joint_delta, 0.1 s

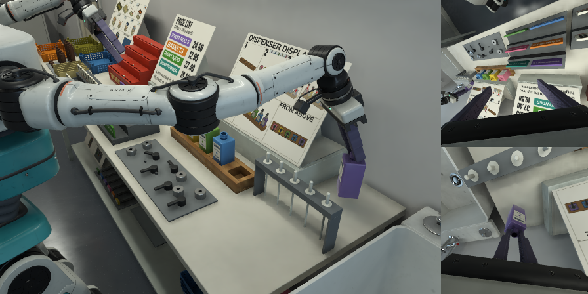R joints 91 60 -82 44 -107 73 -154, 592 -674 994, 34 -28 -90, 65 76 0, 22. L joints 91 55 -73 91 -68 75 -163, 540 174 1090, 21 -60 -77, 41 77 -48, 128. Torso joints 365. Base. Camera -178 -895 1445, 66 55 -51, 64 -77 0

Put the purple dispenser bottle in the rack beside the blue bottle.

R537523503549487548515479 B500500500
